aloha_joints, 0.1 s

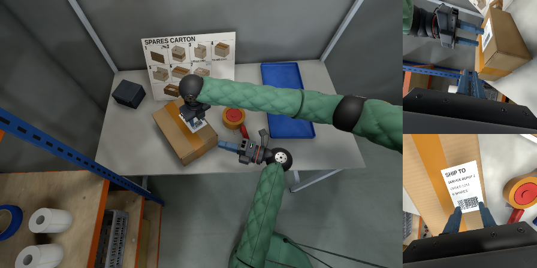R joints 45 18 -57 86 45 -98 -131, 794 -7 140, 1 0 -100, 5 -100 0, 40. L joints 9 3 -53 97 103 93 -9, 641 -27 159, 78 62 -8, -6 -5 -100, 8. Torso joints 916. Base. Camera 414 157 845, 40 -19 -90, -52 -85 -6
[0.150, 0.060, -0.924, 1.697, 1.796, 1.625, -0.158, 0.07, 0.783, 0.314, -1.002, 1.496, 0.791, -1.709, -2.293, 0.36, 0.916, 0.000, 0.000, 0.000]

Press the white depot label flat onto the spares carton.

[0.142, 0.069, -0.925, 1.721, 1.801, 1.619, -0.169, 0.08, 0.800, 0.320, -0.992, 1.513, 0.809, -1.735, -2.289, 0.36, 0.916, 0.000, 0.000, 0.000]
